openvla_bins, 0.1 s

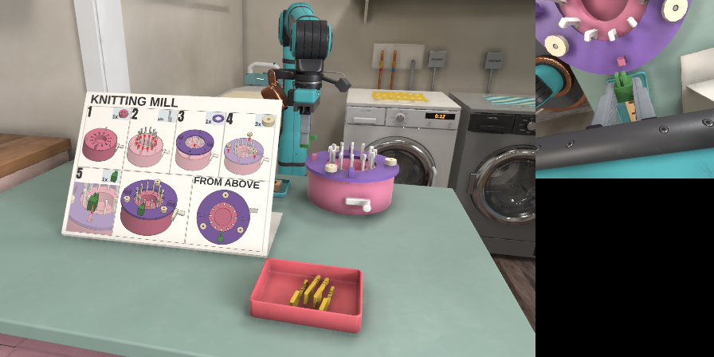R 91 -98 976, -2 94 35, -24 34 -91, 21. Camera 399, 1 -94 -35

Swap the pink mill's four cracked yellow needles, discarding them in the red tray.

131 131 128 128 127 128 0
